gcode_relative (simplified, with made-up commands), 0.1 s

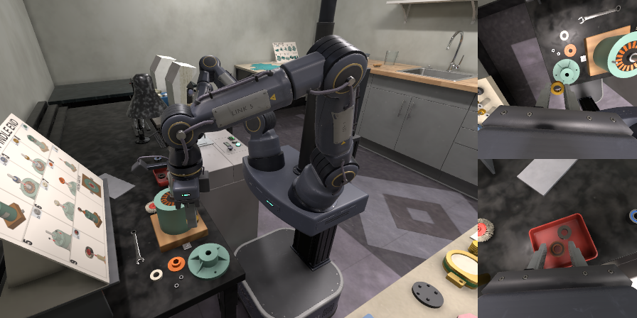R 444 -309 793, 53 -14 -84, -25 -97 0, 43. L 501 197 973, -1 0 -100, -35 -94 0, 25. Base. Camera 609 622 1366, -41 -77 -49, -88 48 0

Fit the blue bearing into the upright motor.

T1 G91 G1 X0.0 Y-3.1 Z7.0
T2 G91 G1 X-0.3 Y0.4 Z0.0 A0.0 B0.0 C0.0 S0.0
